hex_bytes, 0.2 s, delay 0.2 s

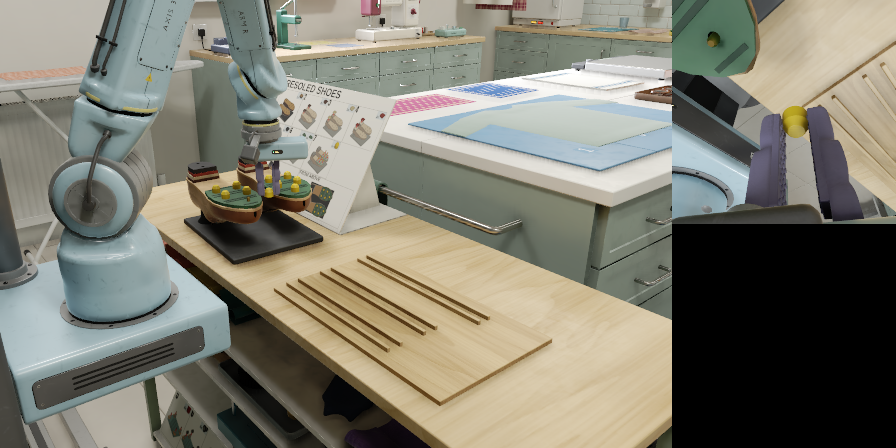R -130 343 1037, 0 100 -1, 99 0 13, 14. Base. Camera 1258, 0 37 93, 100 1 0

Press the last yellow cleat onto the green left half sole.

8B377B8397FA7F781CFFF800800800
